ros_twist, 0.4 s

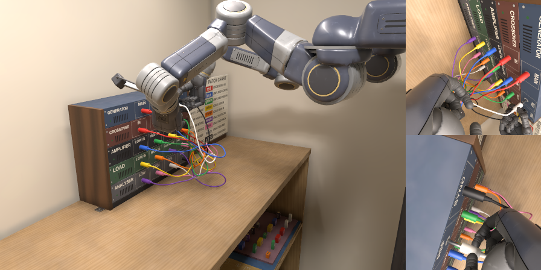R 633 115 1085, 29 82 -50, 8 -54 -84, 2, tips 18 34 106, 18 57 108, 7 45 62, -10 43 56, -22 42 51. L 490 278 1127, 44 -89 5, -24 -6 97, 11, tips 17 -28 106, 18 -66 108, 6 -44 74, -10 -41 65, -21 -40 59. Base. Camera -133 907 1311, 61 -74 -28, -78 -63 -1

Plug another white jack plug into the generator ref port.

right_twist: {linear: {x: 0.018, y: 0.001, z: 0.002}, angular: {x: 0.02, y: -0.14, z: -0.23}}
right_gripper: {position: 0.000}
right_thumb: {thumb_x: 0.000, thumb_y: 0.000, thumb_z: 0.000}
right_index: {index_x: 0.000, index_y: 0.000, index_z: 0.000}
right_middle: {middle_x: 0.000, middle_y: 0.000, middle_z: 0.000}
right_ring: {ring_x: 0.000, ring_y: 0.000, ring_z: 0.000}
right_little: {little_x: 0.000, little_y: 0.000, little_z: 0.000}
left_twist: {linear: {x: -0.001, y: 0.000, z: 0.001}, angular: {x: 0.00, y: 0.00, z: 0.00}}
left_gripper: {position: 0.012}
left_thumb: {thumb_x: 0.000, thumb_y: 0.000, thumb_z: 0.000}
left_index: {index_x: 0.000, index_y: 0.000, index_z: 0.000}
left_middle: {middle_x: 0.000, middle_y: 0.000, middle_z: 0.000}
left_ring: {ring_x: 0.000, ring_y: 0.000, ring_z: 0.000}
left_little: {little_x: 0.000, little_y: 0.000, little_z: 0.000}
cmd_vel: {linear: {x: 0.000, y: 0.000}, angular: {z: 0.000}}
